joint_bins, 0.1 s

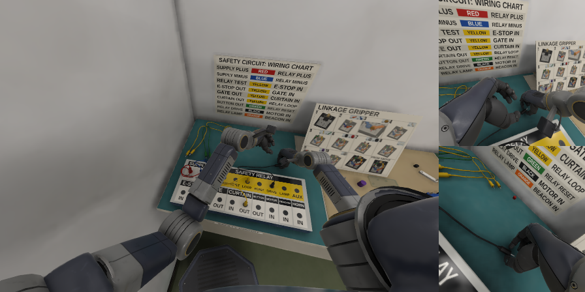R joints -88 -42 86 82 48 -44 -1, 470 -402 15, 2 8 -100, 100 -9 1, 7, tips 15 31 124, 15 64 126, 6 44 74, -10 40 66, -21 39 60. L joints -48 42 5 64 15 -56 31, 462 -301 186, -24 -59 -77, -92 38 0, 24, tips 15 -28 124, 24 -67 125, 6 -67 126, -10 -41 66, -21 -39 59. Torso joints 702. Base. Head -11 52. Camera 106 -16 707, 61 -12 -78, -19 -98 0

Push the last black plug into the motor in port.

128 128 128 128 128 128 128 0 128 129 128 128 127 128 128 128 128 128 128 128 128 128 128 128 128 128 128 128 128 128 64 128 128 128 128 128 128 128 128 128 128 128 128 128 128 128 128 128 128 128 128 128
